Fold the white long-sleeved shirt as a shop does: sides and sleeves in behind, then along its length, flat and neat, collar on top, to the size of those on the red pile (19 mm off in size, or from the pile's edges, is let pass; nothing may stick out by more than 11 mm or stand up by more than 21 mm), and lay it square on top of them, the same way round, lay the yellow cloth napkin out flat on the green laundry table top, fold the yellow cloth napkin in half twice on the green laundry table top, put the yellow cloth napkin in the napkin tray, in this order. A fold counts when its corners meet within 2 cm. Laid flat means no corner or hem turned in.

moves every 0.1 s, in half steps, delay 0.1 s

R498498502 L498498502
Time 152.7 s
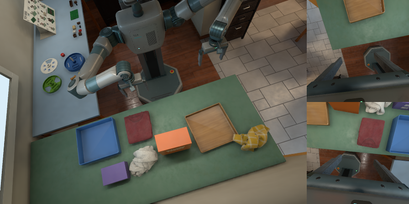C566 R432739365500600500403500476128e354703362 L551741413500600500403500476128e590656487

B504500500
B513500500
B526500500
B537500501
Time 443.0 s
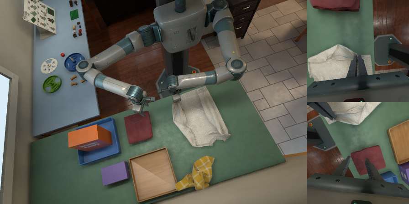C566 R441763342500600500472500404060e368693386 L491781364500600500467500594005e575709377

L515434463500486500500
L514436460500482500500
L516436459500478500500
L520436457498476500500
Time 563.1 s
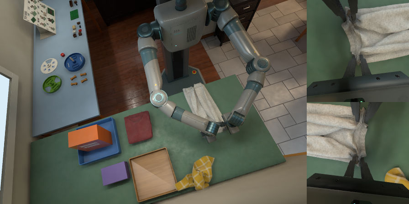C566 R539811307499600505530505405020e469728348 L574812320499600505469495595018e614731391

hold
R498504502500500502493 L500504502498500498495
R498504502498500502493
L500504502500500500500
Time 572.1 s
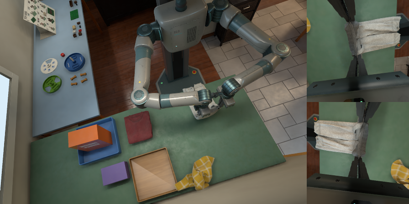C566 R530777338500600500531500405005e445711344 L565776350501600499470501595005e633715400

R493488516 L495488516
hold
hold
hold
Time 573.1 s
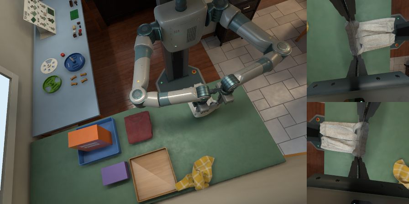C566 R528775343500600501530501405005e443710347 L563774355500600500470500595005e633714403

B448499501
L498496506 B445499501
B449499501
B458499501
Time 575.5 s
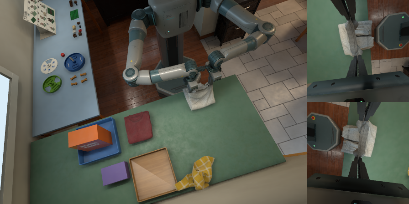C566 R518776378502600493531492405005e432710379 L553775390503600492469508595005e624714437

R489526522464502489500 L489526522464500489500
R489530524462502489500 L491530520462502489500
R489532524462500489500 L491530518462502489500
R491532524462500489500 L493532520462500489500
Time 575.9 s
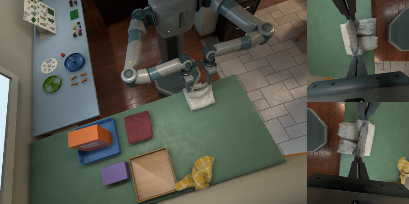C566 R515781382509595471529470409005e428714380 L552780394510595471471531591005e626717439

R493532522462500489500 L493534520462500489500
R493536520462500489500 L493536518462500489500
R493538518462500489500 L495540516462500489500
R495540516462500489500 L495542516462500489500
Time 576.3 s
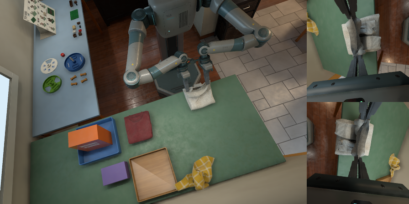C566 R514787385515586451526448418005e428721381 L551786397516585450474552581005e624725439

R497540516464500489500 L493542514464500489500
R498532512470500491500 L494534512472500491500
R498524508480500493500e514534507 L496524508480500493500
R500512506488500496500
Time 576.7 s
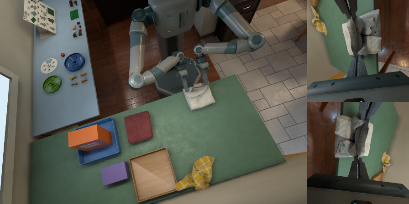C566 R513794387520573435522432430005e432732382 L550793399521573435478568569005e620735439

hold
R500500502 L500500502498500500500
hold
hold
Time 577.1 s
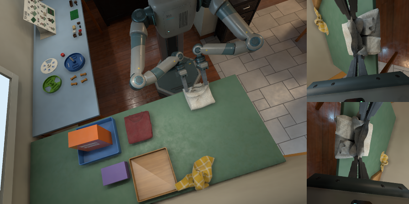C566 R514795387521571432521429433005e433734383 L550795399522571433479571567005e619738439

hold
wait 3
R500498504498500498500 L500500504496500500500
R498500508494500498500 L500502508492500498500
R495506514488500498500 L499506514488500496500e490514498
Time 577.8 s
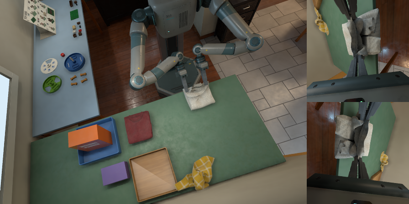C566 R514795387521570432521429433005e433734383 L550795399521570432479571567005e619738439

R493510518482500495500 L497510518482500493500
R493514522478500493500 L495512522478500493500
R495514522476500493500 L489514526478500493500e466528489
R495514522478500493500 L475516527480502497500e430468443
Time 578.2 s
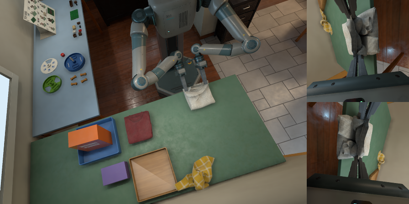C566 R513797390524562425519422440005e435739384 L549797402523562425481579559005e616742439

R495512520480502493500 L485512523480500495500e386394398
R499508520484500493500e505558524 L501506514482500493500e364362389
R497504516486500495500e470588541 L512500508488496492500e369376413
R496500510490500498500e456586542 L512498506494496494500e406420448
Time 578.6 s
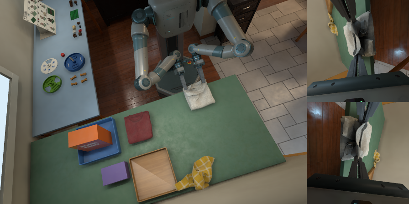C566 R512799394526553419516415449005e439747387 L547799405523551417484586549005e600731425

R496498504 L508496504
hold
hold
hold
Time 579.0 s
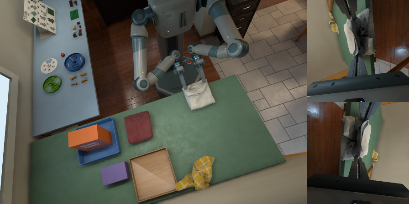C566 R512799394526550417515413452005e434758392 L548799406526550417485587547005e588721419

hold
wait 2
R498500506e490512510 L500498504e496496498
R496500508e481526519 L500500508
R493502514502500500500e473546531 L498502512500500500500e486492495
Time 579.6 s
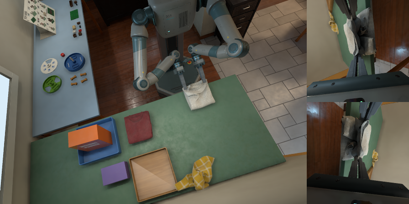C566 R512799394526550417515413452005e433758393 L548799406526550417485587547005e588721419

R493500518502500500500e469556539 L497504518502500500500e480492493
R493502520504500502500e470556541 L497504520e476488491
R491502520e475548539 L499502520504498502500e478488493
R491502516e479534529 L497502518
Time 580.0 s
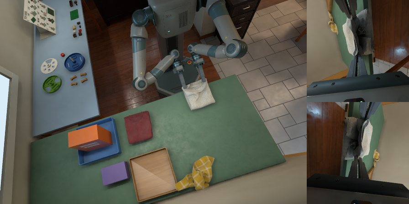C566 R511800397525552419516415450005e429767399 L548800408525551418485586548005e585720417

R494500512500500500500 L497502514e486494495
R496498508e490512512
R498498504
hold
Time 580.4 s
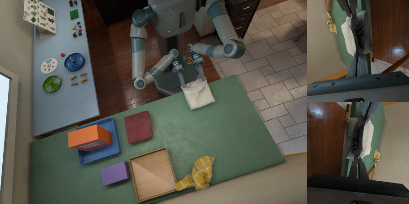C566 R509800399525553419516415450005e426772403 L547800410525552418484585549005e581719417

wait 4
L502500502
hold
hold
L502498502
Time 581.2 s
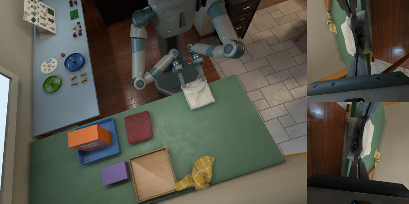C566 R509801399525553419516415449005e425772403 L548801410526552418484585549005e581720417

hold
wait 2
R500500502500500500508 L500498502500500500508
R502500502500500500514 L500498502500500500514
R502500502500500500506 L498500502500500500506
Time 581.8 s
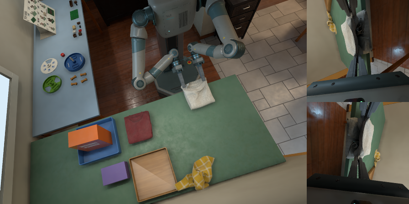C566 R509801399525553419516415449018e425772403 L548801410526552419484585549018e582719417

R504500502 L498502502
R502502504500500500503 L498504502500500500506
R502502504500500500512 L498502502502500500512
R502502502 L498502500
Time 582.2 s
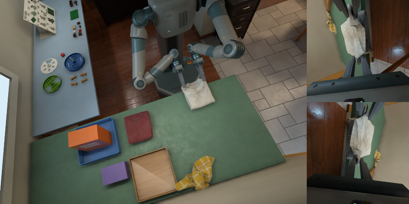C566 R510801399525553419516415449024e426773403 L547801410526552419484585550024e581720417

hold
hold
L500500502
hold
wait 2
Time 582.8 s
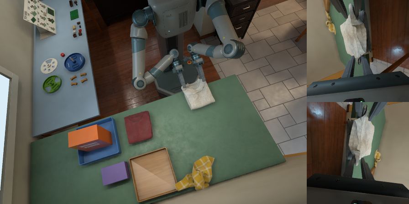C566 R510801399525553419516415449024e426773403 L547802410526553419484585550024e582720417

B496500500
B485500500
B469499501
B456499501
B448499501
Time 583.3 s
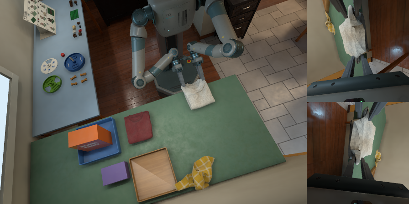C566 R508802404525554419516416449024e424773410 L546802415526553419483585551024e579720423

B445499501
B449499501
B458500501
B472500500
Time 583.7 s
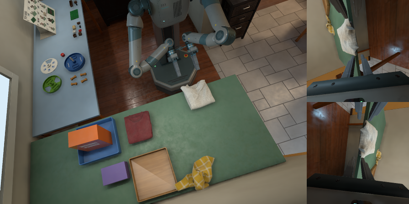C566 R501801428526553419516415450024e417773431 L538801439526553419484585550024e573720445

B488500500
hold
hold
hold
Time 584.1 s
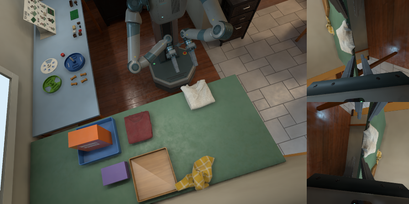C566 R500802434525553419516415449024e415773438 L537802445526553419483585550024e571719452

hold
hold
hold
hold
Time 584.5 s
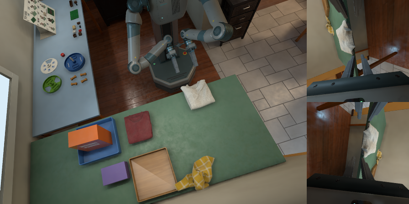C566 R499801434526553419516415449024e415773438 L537802446526553419483585550024e571720452

hold
R500498502
hold
hold
hold
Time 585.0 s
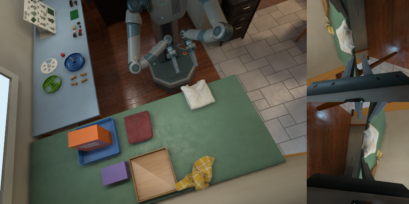C566 R499801434525553419516415449024e415773438 L537802446526553419483585550024e571720452

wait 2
R504496490500496500505 L502498490500504500505
R509496476502492500518 L507498474502510500518
R516496449502484502500 L516494449504518500500e564444514
R525498431504476502515 L521494431504526502514e601440530
R531498425506470502500 L521496425506530502500
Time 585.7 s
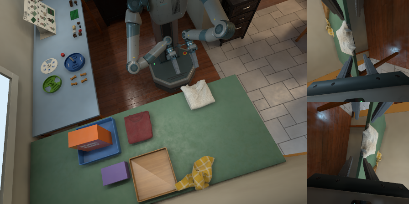C566 R501801430529554421519416449042e412769436 L538802441522554419486584552042e575715453

R533500433506468502509 L515498431504532502509
R524498455496474496500e458452486 L506496450494528500500e594494544
R515496473486482489507 L503496470482520499508e586548543
R509498486477490485500 L505500486472510499500e569592541
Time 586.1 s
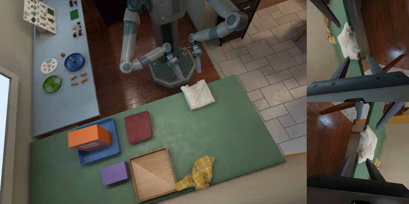C566 R506801418541555427528417452066e402758431 L540801429507555417495584555065e591706458

R506502492471494481507 L504504490464504499507e541608534
R502510496467498479500 L500512494460502498500e525620533
R502516494465500479507 L498518494458500498507e517624537
R502522496465500479500 L496524496458500498500e508624540
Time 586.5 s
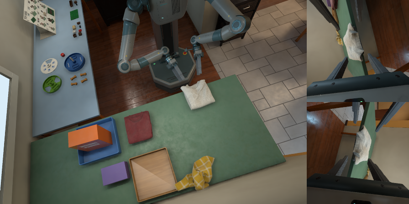C566 R507802416549539422521408467080e398761435 L541802426504539408498592539080e600723465

R502528498465500479507 L496532496458500500507e502622544
R500534500467498479500 L494536498460500498500e496616546
R498536502469498481500 L492534500462500499500e492608546
R498530502475498485500 L492528500470500499500e492586540
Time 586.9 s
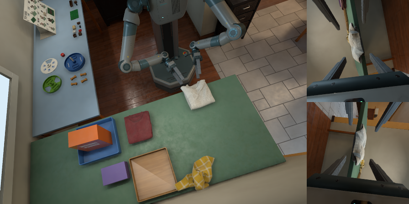C566 R508807415552516416508401487094e397770442 L540808425504515401499599515094e600745472

R500522504482500489500 L496522500478500499500
R502510502490500494500 L498512500
R502504502496500498505 L498506500494502500505
hold
